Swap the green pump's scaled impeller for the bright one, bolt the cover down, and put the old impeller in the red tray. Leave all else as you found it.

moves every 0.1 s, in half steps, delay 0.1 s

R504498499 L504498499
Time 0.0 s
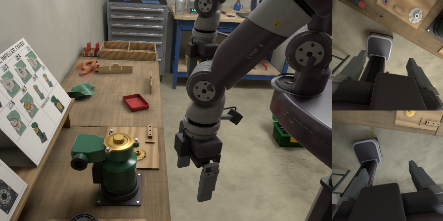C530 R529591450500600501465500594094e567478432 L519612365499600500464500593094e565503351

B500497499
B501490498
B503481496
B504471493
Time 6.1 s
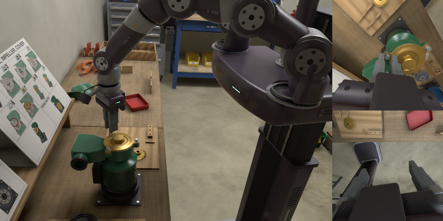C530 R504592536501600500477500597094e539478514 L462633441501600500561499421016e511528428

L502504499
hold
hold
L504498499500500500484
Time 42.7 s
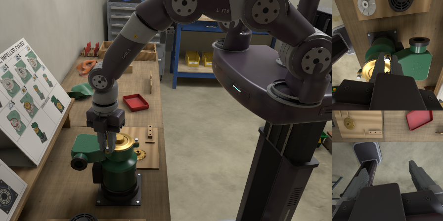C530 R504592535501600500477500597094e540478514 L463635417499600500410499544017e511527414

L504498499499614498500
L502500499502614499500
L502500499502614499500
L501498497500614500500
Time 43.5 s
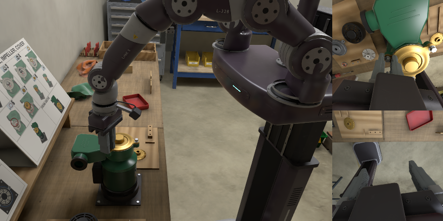C530 R504592535501600500477500597094e540478514 L463635418500600500550500586017e511527414

L502498499502614499500
L502498499502612499500
L501498497501612502500
L504498499501614502500
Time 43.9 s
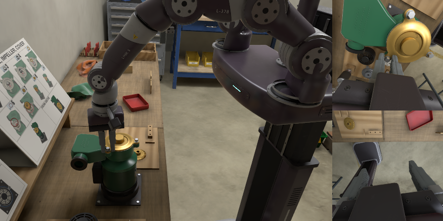C530 R504592535501600500477500597094e540478514 L463635418500600500599500517017e511527414

L504498499500612500500
L502498499500612500500
L502498499502612499500
L501498497502586499500
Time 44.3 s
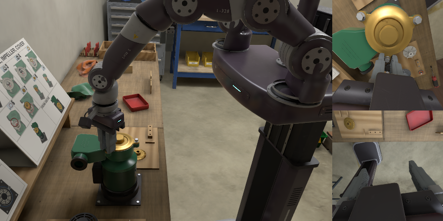C530 R504592536501600500477500597094e540478514 L463635418500600500569500428017e511527414

L501498497501542502500
L504498499501510502483
L504498499
hold
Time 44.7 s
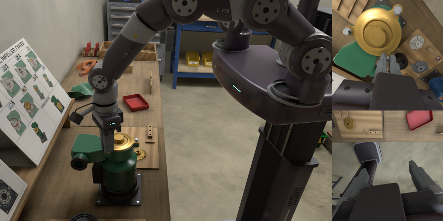C530 R504592536501600500477500597094e540478514 L463635418500600500554500416009e511527414

hold
L504498499500474500500
L504498499500428500500
L504498499500396500500
L504498499500386500500
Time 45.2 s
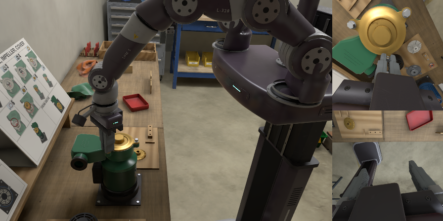C530 R504592535501600500477500597094e540478514 L463635418500600500574500433009e511527414

L504498499500386500500
L504498499499388498500
L504498499499388498500
L504498499500386500500
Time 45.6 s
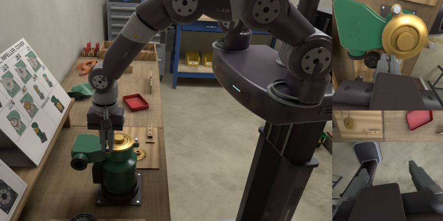C530 R504592535501600500477500597094e540478514 L463635418500600500597500524009e511527414

L504498499500388500500
L504498499500386500500
L503498497500386500500
L503498497499388498500
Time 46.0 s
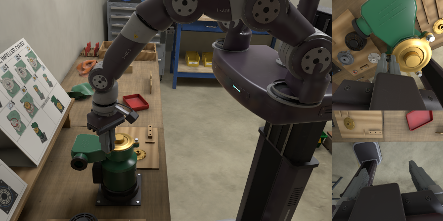C530 R504592535501600500477500597094e540478514 L463634418500600500553500585009e511527414

L504498499499388498500
L504498499500386500500
L504498499500386500500
L503498497500386500500
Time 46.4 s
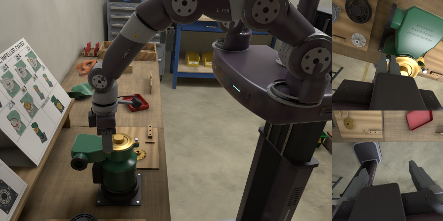C530 R504592535501600500477500597094e540478514 L463634418500600500459500591009e511527414

L503498497498388501500
L503498497498388501500
L503498497500388500500
L504498499500386500500
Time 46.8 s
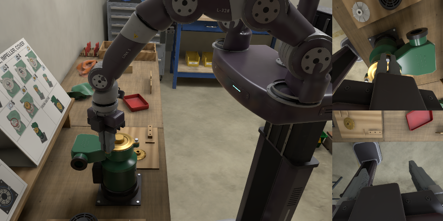C530 R504592536501600500477500597094e540478514 L463634418500600500408500538009e511527414

L504498499500386500500
L503498497500386500500
L503498497500386500500
L503498497498388501500
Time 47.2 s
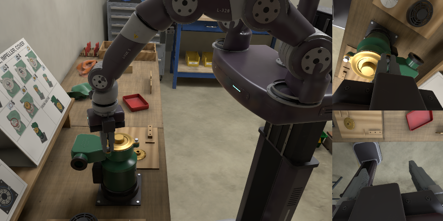C530 R504592536501600500477500597094e540478514 L463634418500600500417500443009e511527413

L503498497498414501500
L504498499500458500500
hold
hold
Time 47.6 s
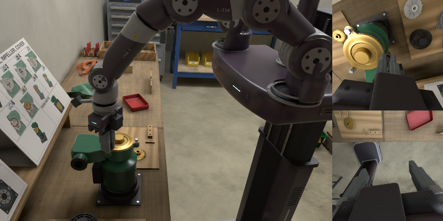C530 R504592536501600500477500597094e540478514 L463634418500600500455500411009e511527413

hold
L503498497500500500514
L503498497500500500508
hold
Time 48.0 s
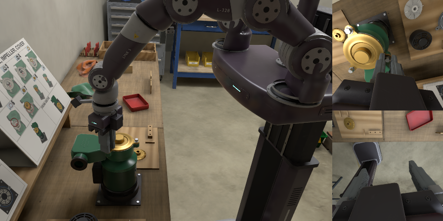C530 R504592536501600500477500597094e540478514 L463634417500600500455500411017e511527413

L502498499
L502498499500526500500
L502498499500572500500
L502498499500604500500
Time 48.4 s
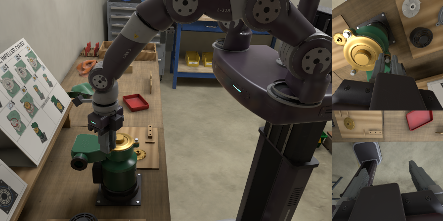C530 R504592535501600500477500597094e539478514 L463634417500600500434500425017e511527414

L502500499500614500500
L502500499502614499500
L502498499502612499500
L503498497500612500500
